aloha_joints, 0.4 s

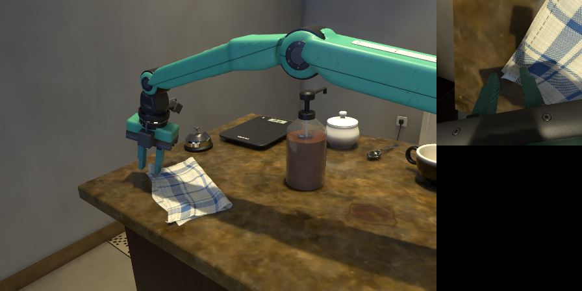R joints -8 71 35 58 72, 716 105 1025, 26 4 -96, -86 -44 -25, 30. Camera 38 559 1386, 65 -66 -37, -73 -68 -7
[-0.146, 1.237, 0.618, 1.017, 1.254, 0.28]

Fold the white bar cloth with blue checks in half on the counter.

[-0.150, 1.254, 0.602, 0.929, 1.315, 0.21]
